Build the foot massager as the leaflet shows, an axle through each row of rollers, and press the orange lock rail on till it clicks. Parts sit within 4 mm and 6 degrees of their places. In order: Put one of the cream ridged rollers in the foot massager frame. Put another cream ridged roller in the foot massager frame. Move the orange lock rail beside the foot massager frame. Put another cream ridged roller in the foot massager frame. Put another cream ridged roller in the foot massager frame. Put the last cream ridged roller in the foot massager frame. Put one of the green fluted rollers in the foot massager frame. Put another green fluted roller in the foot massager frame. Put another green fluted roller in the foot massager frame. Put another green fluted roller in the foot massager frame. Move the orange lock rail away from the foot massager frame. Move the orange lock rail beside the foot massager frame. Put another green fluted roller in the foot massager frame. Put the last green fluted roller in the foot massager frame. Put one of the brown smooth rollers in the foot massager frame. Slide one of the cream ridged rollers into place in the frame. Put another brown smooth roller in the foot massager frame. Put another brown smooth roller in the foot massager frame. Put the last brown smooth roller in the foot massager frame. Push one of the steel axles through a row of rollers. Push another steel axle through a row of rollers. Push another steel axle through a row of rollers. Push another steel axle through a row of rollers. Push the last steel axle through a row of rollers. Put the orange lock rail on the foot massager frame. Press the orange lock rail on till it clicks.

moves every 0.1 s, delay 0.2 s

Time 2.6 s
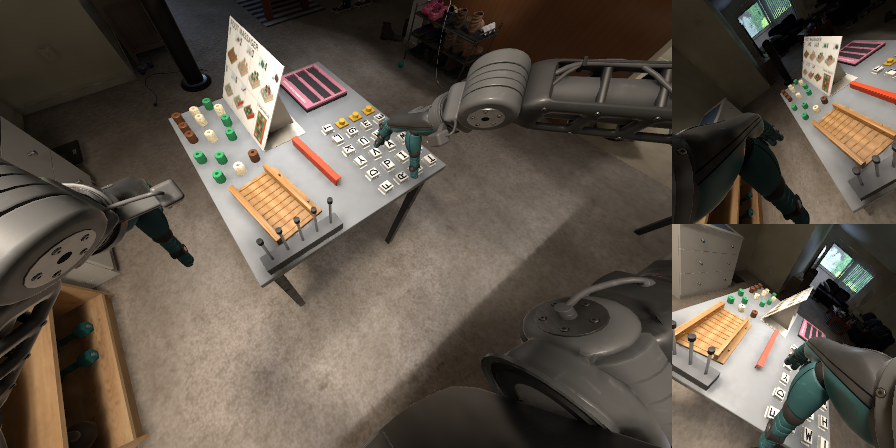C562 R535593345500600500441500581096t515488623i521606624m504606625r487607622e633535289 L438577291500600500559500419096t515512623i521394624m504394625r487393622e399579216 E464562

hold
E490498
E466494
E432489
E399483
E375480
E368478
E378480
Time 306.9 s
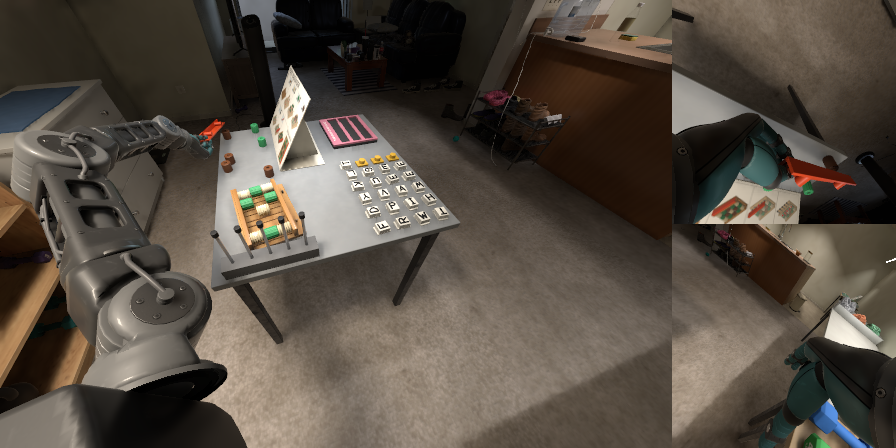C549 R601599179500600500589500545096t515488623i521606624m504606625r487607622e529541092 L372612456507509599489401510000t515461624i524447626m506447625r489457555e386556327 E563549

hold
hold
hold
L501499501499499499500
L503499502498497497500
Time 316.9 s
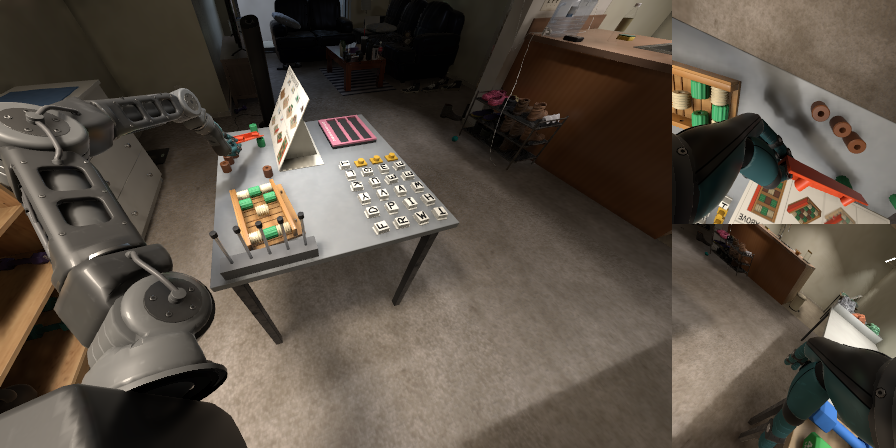C549 R601599180500600500589500545096t515488623i521606624m504606625r487607622e529541092 L406607442529542586490412547000t514461624i524448626m504447625r489457555e389546325 E563549

L497500482500503499500
L498500481500503499500
L498500481500503499500
L498500481500503499500
L498500481500503499500
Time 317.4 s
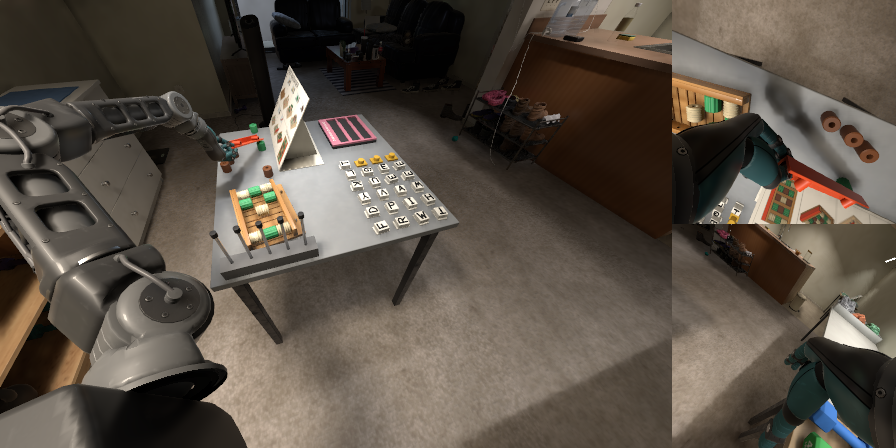C549 R601599180500600500589500545096t515488623i521606624m504606625r487607622e529541092 L405607433533543584490413548000t514461624i524448626m504447625r489457555e385543319 E563549

L497500480500503499500
L497500480500503499500
L497501480500503499500i494521489
L498501481500503499500
L498501482500503499500
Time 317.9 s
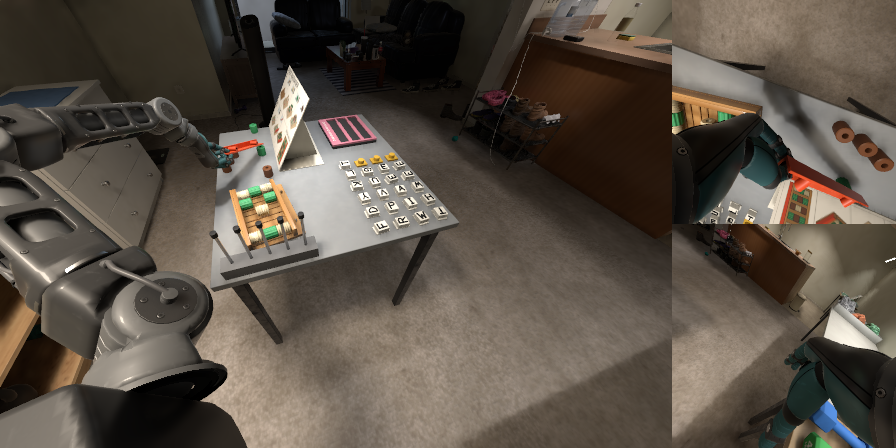C549 R601599180500600500589500545096t515488623i521606624m504606625r487607622e529541092 L404608422539542582491413548000t514461624i524448626m504447625r489457555e379541308 E563549

L497501482499503499500
L497501482500502499500
L498501484501502499500
L498501487503502498500
L499501492505501498500
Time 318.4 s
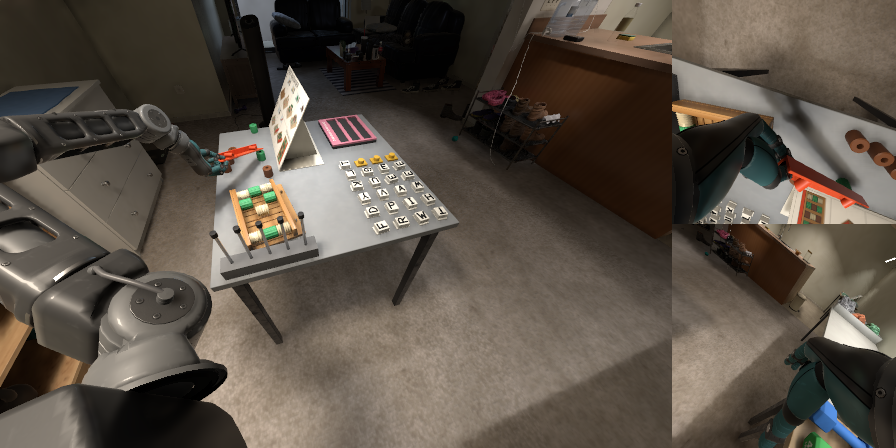C549 R601599180500600500589500545096t515488623i521606624m504606625r487607622e529541092 L403608413543540581492413548000t514461624i524448626m504447625r489457555e375540300 E563549

L501501496507500498500
L501501499508499499500
L500501500508499498500
L499501500508499498500
L499499501508499499500
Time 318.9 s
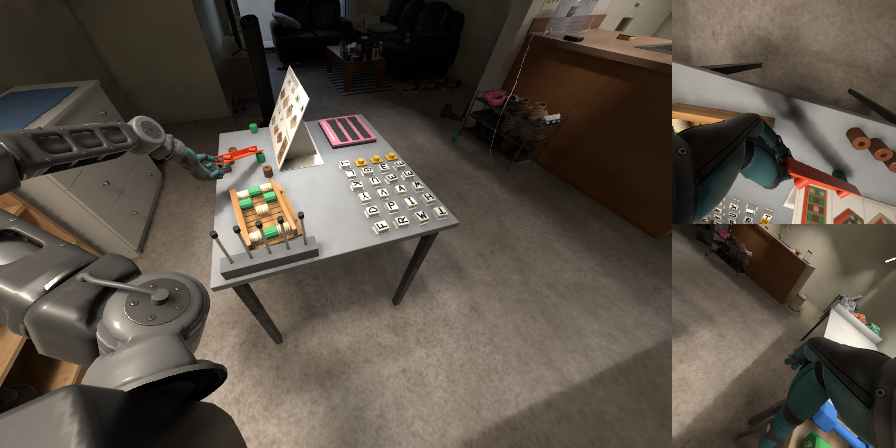C549 R601599180500600500589500545096t515488623i521606624m504606625r487607622e529541092 L403608411544530585489408538000t514461624i524448626m504447625r489457555e372543294 E563549

L499491508507499502500
L499484516506500504500
L498486528505499504500
L498494538504496504500
L498499544505494503500
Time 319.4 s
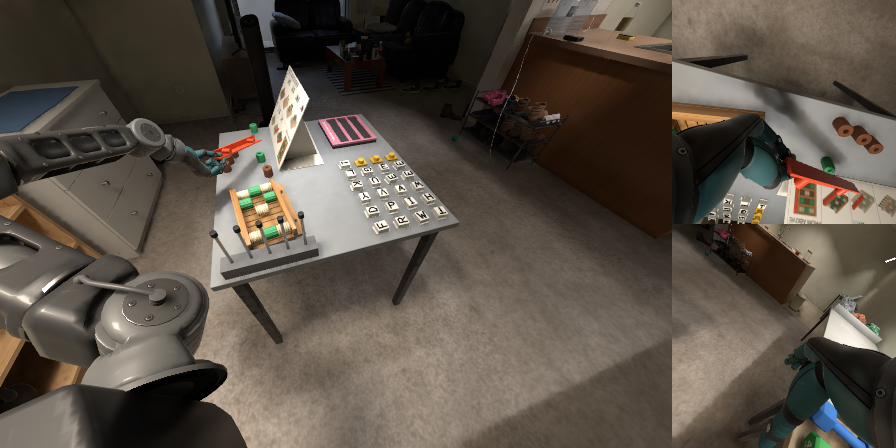C549 R601599180500600500589500545096t515488623i521606624m504606625r487607622e529541092 L402604417542521588492404527000t514461624i524448626m504447625r489457555e372543295 E563549

L497502546505494503500
L497504546505494503500
L498506545505494504500
L499507542504494504500
L499508540503494504500t506465481i494522488
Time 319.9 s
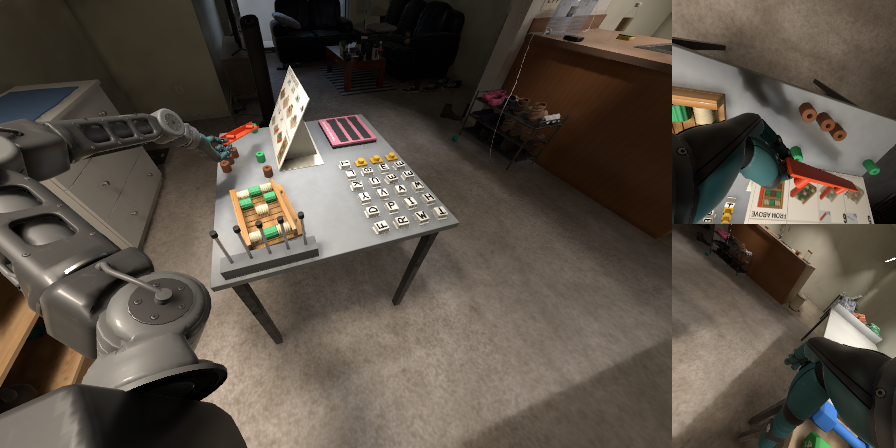C549 R601599180500600500589500545096t515488623i521606624m504606625r487607622e529541092 L400604438533517593494402520000t514461624i524448626m504447625r489457555e377546310 E563549

L500509537503494504500
L501509535503494504500
L502510533503494504500
L503510532502494505500
L503510531502494504500
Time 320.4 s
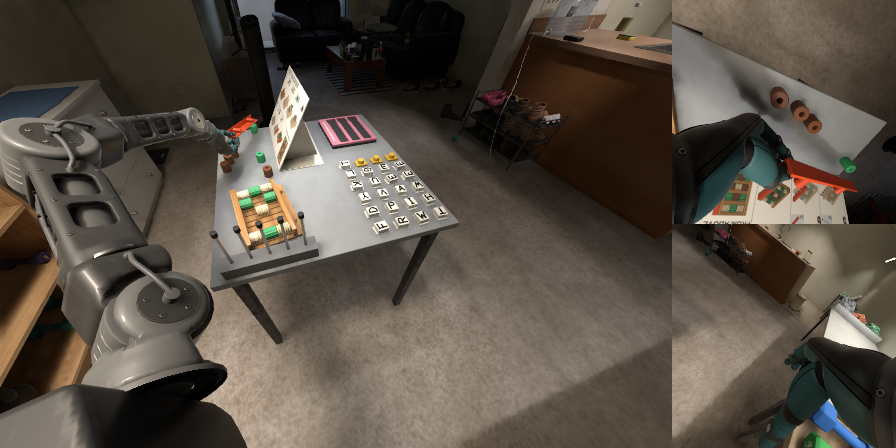C549 R601599180500600500589500545096t515488623i521606624m504606625r487607622e529541092 L400609459522514596500401514000t514462624i524449625m504447624r489457555e390553330 E563549

L503509528502495504500
L502507522502496503500
L501505516501497502500
L500502509501498501500
hold
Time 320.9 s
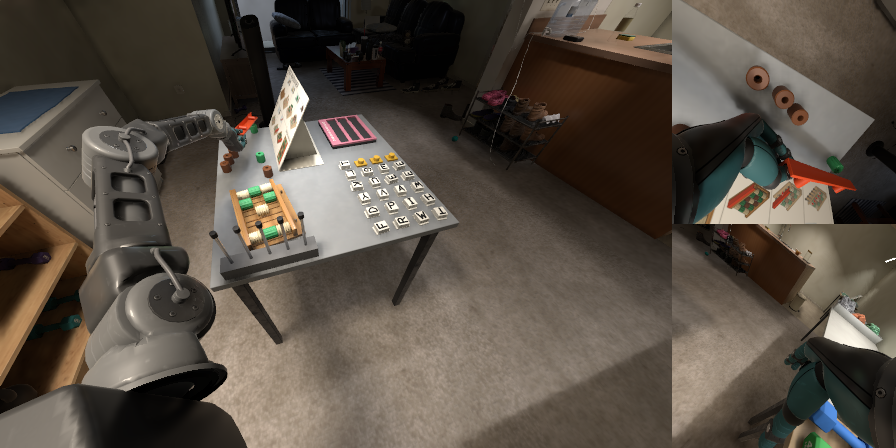C549 R601599180500600500589500545096t515488623i521606624m504606625r487607622e529541092 L401613471515513598505401512000t514462624i523449625m504447624r489457555e400560339 E563549

hold
hold
L501500500499500502500
L502500500498500505500
L503501500498500506500e508494504
L503501500498500506500e510491504
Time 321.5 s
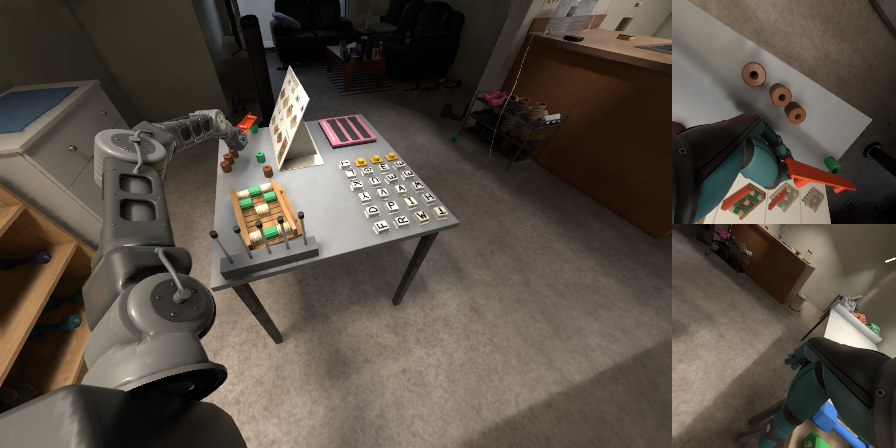C549 R601599180500600500589500545096t515488623i521606624m504606625r487607622e529541092 L401613472513513598506401513000t514462624i523449625m504447624r489457555e402563341 E563549

L502501500498501506500e511491505
L503500500497501505500e511491505
L503502500497500506500e511493505
L503501500497500506500e511494504
L502501499497500504500e509497503
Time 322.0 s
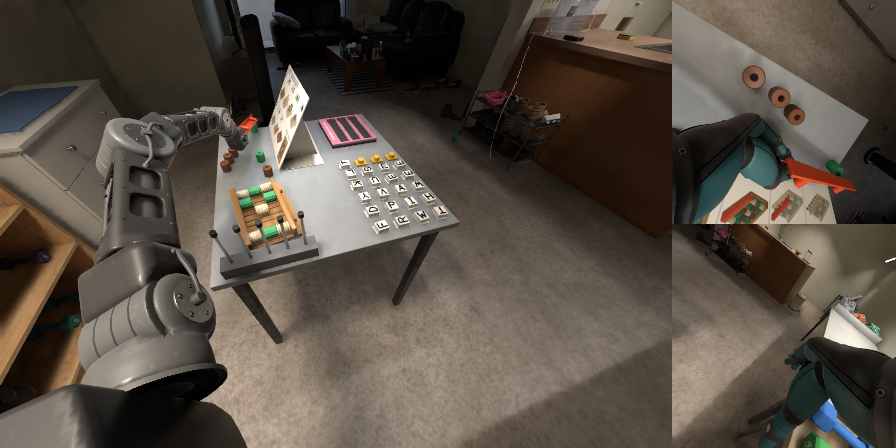C549 R601599180500600500589500545096t515488623i521606624m504606625r487607622e529541092 L403614472513519597516403517000t514462624i523449625m504447624r489457555e407558343 E563549

L501500500497500503500e507499503
L501499500496499502500
L501499501496499501500
L501499500496498500500
L500499500496498500500
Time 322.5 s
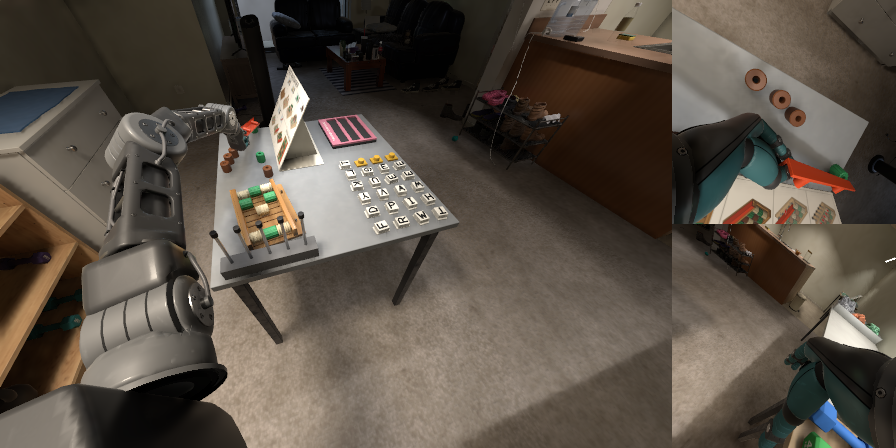C549 R601599180500600500589500545096t515488623i521606624m504606625r487607622e529541092 L404615472510527596523406524000t514462624i523449625m504447624r489457555e412558345 E563549

L500499500496498500500
L500499500496499500500
L501498500496499500500
L501499500495498500500
L501499501495498500500
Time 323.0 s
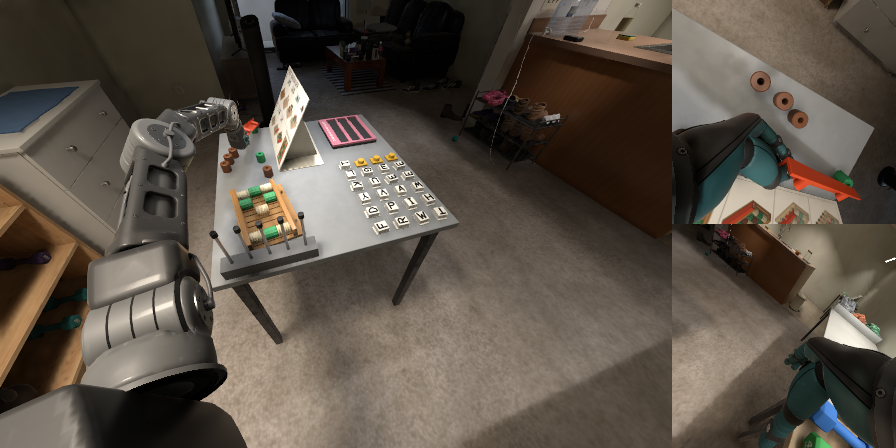C549 R601599180500600500589500545096t515488623i521606624m504606625r487607622e529540093 L406614473509533594523407531000t513462624i523449625m504447624r489457555e415560348 E563549

L499500500496498500500
L496499498497499499500
L494497496497499499500
L492496495
L492495495498500500500
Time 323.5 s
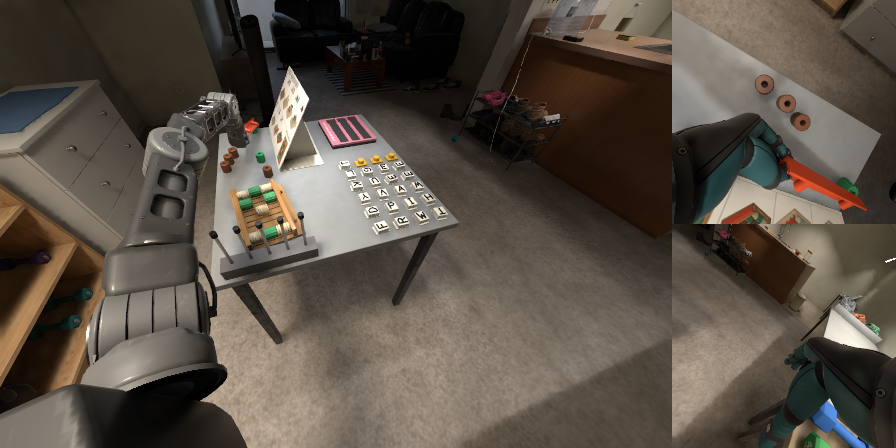C549 R601598180500600500589500545096t515488623i521606624m504606625r487607622e529540093 L405614473506540591521410538000t513461624i523449625m504447625r489457555e419565350 E563549

L493496494
L492497494498500499500
L492497494499499498500
L492497494499499497500t507465481i494522487m501516491
L493496495499499496500
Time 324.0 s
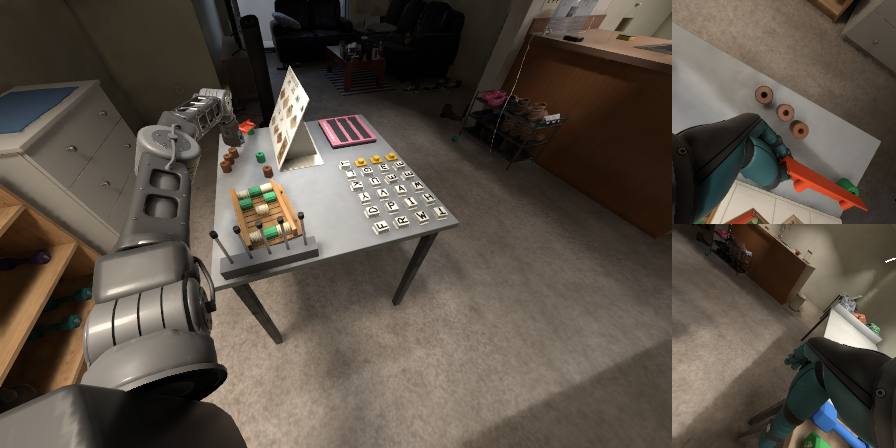C549 R601599180500600500589500545096t515488623i521606624m504606625r487607622e529540093 L401612470507543590520411541000t513461624i523449625m504447625r489457555e416563349 E563549

L494497496498499496500
L494498496499498496500i494522488m499514492
L495497496499498496500
L494497496499499496500
L495498497499499496500m496512494
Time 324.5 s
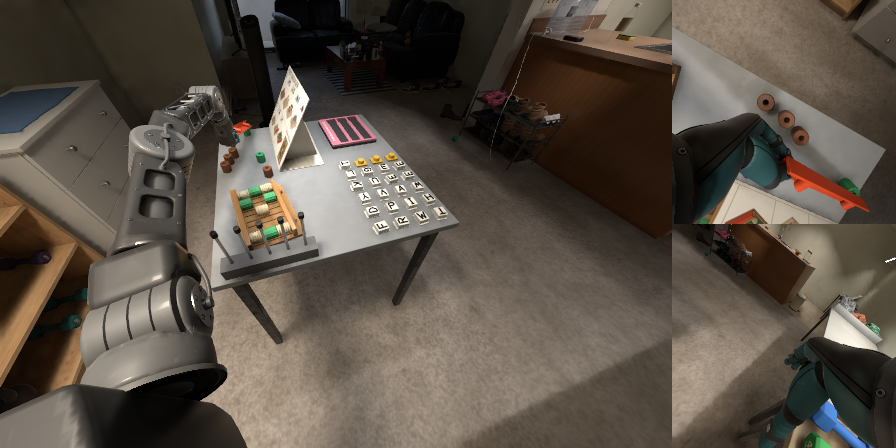C549 R601598180500600500589500545096t515488623i521606624m504606625r487607622e529540093 L398610468507544589513411543000t514461624i524449625m509447625r489457555e413562348 E563549

hold
L499499499
Lt508466482m497515492
hold
L499499500
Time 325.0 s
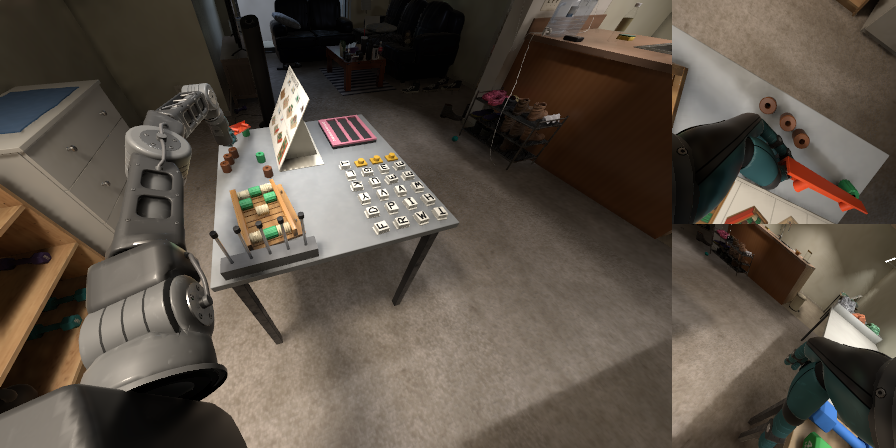C549 R601598180500600500589500545096t515488623i521606624m504606625r487607622e529540093 L396610467508545589509411545000t513461623i524449625m507446625r489457555e413562348 E563549

L497498498500500498500
L494497495500499496500
L492496494499499495500t508465481m496514492
L491497493499499495500
L493497493499499494500
